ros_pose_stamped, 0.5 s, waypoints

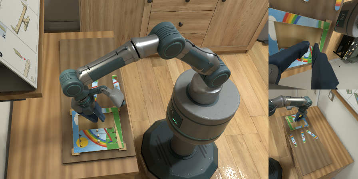R 593 77 71, -42 13 -90, -86 27 44, 14. Camera 800 729 1143, -28 -55 -78, -94 34 10
pose: {position: {x: 0.5934, y: 0.0769, z: 0.0715}, orientation: {x: 0.577, y: -0.786, z: -0.179, w: 0.135}}
gripper: {position: 0.0137}

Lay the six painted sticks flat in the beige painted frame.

pose: {position: {x: 0.5416, y: 0.0072, z: 0.0767}, orientation: {x: 0.316, y: -0.927, z: -0.190, w: 0.069}}
